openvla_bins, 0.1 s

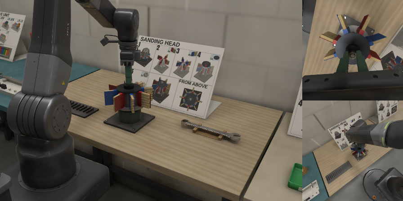R -85 -80 1179, -1 91 42, 3 -42 91, 18. Base. Camera 603, 1 -91 -42

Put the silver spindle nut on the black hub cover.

128 128 128 128 161 142 0 128 128 128
